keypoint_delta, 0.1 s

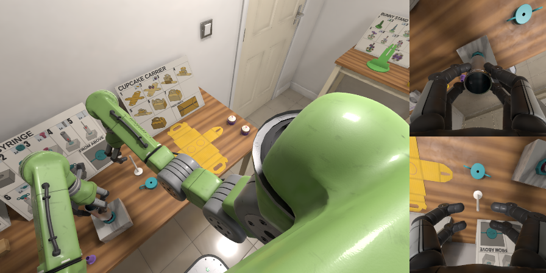R -293 636 418, 0 100 0, -62 0 -79, 42, tips 18 -29 131, 18 29 130, -18 29 131, -18 -29 131. L -356 639 210, 0 100 -1, 98 0 18, 20, tips 20 18 144, 18 -19 145, -18 -18 145, -18 19 145. Base. Camera 821, 0 79 62, 100 0 0

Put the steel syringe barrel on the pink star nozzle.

R500500500500500500500500500t500500500i500500500m500500500r500499500 L500508500486501499515501504t499474487i502539477m502539477r502460476 B500500500
